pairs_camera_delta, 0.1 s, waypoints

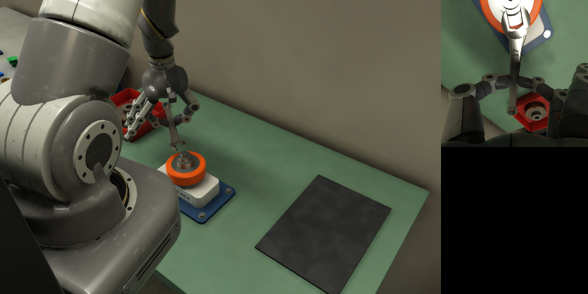R -131 -61 1021, 4 77 64, -97 19 -17, 10, tips 0 -18 158, 30 118 163, 0 15 160, -30 113 166. Base. Camera 727, -2 -77 -63

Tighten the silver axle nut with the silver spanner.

position x=+3 y=+5 z=-3 rotation rx=+0.1 ry=+0.1 rz=+0.0 grip=-10 thumb thumb_x=+0 thumb_y=+3 thumb_z=-1 index index_x=+0 index_y=+0 index_z=+0 middle middle_x=+0 middle_y=-2 middle_z=-2 ring ring_x=+0 ring_y=+1 ring_z=-1 | base forward=+0 left=+0 turn_left=+0.0
